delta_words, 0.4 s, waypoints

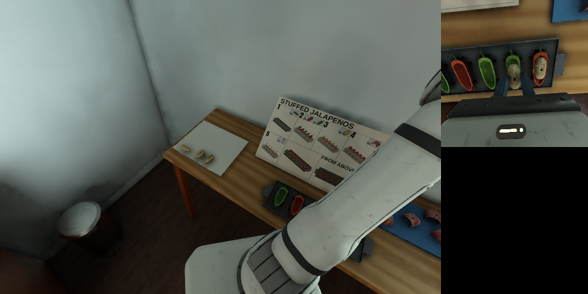R 420 684 260, 0 100 0, 82 0 -57, 26. Base. Head -9 48. Camera 1568, 0 75 66, 100 0 0

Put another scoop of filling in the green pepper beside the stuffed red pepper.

R left 2 down 22 away 1 close 4 B500500500
